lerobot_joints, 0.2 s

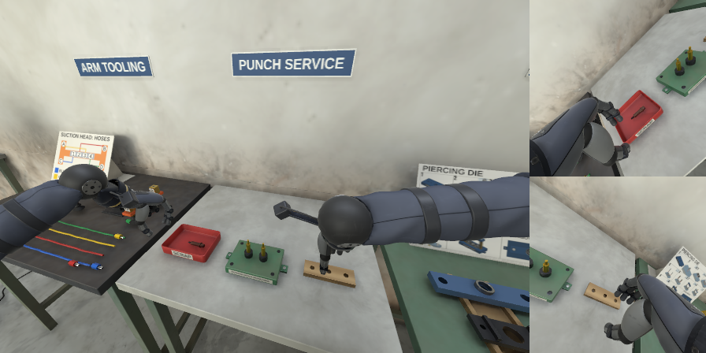R joints 116 35 -107 126 -108 90 -68, 469 -121 169, 0 0 -100, 93 -38 0, 51, tips 15 14 124, 21 79 125, 4 80 126, -13 79 122, -28 82 109. L joints 68 69 -53 102 80 -71 8, 556 341 164, 0 0 -100, -93 38 0, 40, tips 15 -19 124, 24 -74 125, 6 -75 126, -10 -40 66, -21 -39 60. Torso joints 658. Base. Camera 141 5 549, 89 5 -46, 6 -100 0
{"right_j1.pos": 116.4, "right_j2.pos": 34.7, "right_j3.pos": -106.7, "right_j4.pos": 125.6, "right_j5.pos": -107.6, "right_j6.pos": 89.9, "right_j7.pos": -68.0, "right_grip.pos": 53, "right_thumb_x.pos": 14.7, "right_thumb_y.pos": 14.0, "right_thumb_z.pos": 124.3, "right_index_x.pos": 20.7, "right_index_y.pos": 79.4, "right_index_z.pos": 125.5, "right_middle_x.pos": 3.7, "right_middle_y.pos": 79.7, "right_middle_z.pos": 125.5, "right_ring_x.pos": -12.6, "right_ring_y.pos": 79.4, "right_ring_z.pos": 122.0, "right_little_x.pos": -28.0, "right_little_y.pos": 82.2, "right_little_z.pos": 108.8, "left_j1.pos": 67.7, "left_j2.pos": 68.6, "left_j3.pos": -52.8, "left_j4.pos": 102.3, "left_j5.pos": 80.0, "left_j6.pos": -71.0, "left_j7.pos": 8.4, "left_grip.pos": 42, "left_thumb_x.pos": 15.2, "left_thumb_y.pos": -19.5, "left_thumb_z.pos": 124.0, "left_index_x.pos": 23.8, "left_index_y.pos": -74.1, "left_index_z.pos": 125.1, "left_middle_x.pos": 6.4, "left_middle_y.pos": -74.6, "left_middle_z.pos": 125.5, "left_ring_x.pos": -9.8, "left_ring_y.pos": -40.0, "left_ring_z.pos": 66.1, "left_little_x.pos": -21.1, "left_little_y.pos": -39.4, "left_little_z.pos": 59.6, "t1.pos": 657.9, "forward.pos": 0.0, "left.pos": 0.0, "turn_left.pos": 0.0}

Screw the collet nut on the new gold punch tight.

{"done": true}
